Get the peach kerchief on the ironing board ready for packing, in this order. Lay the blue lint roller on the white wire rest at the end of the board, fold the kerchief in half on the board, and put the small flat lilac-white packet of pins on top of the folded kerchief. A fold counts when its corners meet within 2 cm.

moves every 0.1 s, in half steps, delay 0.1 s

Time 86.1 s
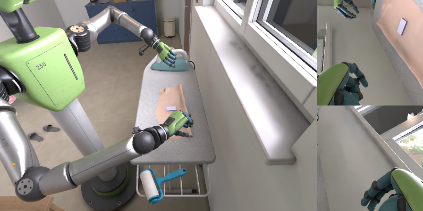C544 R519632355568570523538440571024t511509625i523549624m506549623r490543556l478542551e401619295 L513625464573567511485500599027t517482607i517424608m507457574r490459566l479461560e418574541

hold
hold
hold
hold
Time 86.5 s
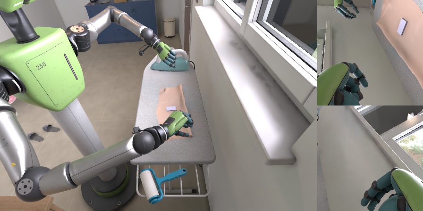C544 R519632355568570523538440571024t511509625i523549624m506549623r490543556l478542551e401619295 L513625464573567511485500599027t517482607i517424608m507457574r490459566l479461560e418574541

hold
hold
hold
hold
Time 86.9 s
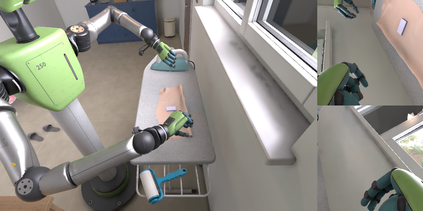C544 R519632355568570523538440571024t511509625i523549624m506549623r490543556l478542551e401619295 L513625464573567511485500599027t517482607i517424608m507457574r490459566l479461560e418574541

done
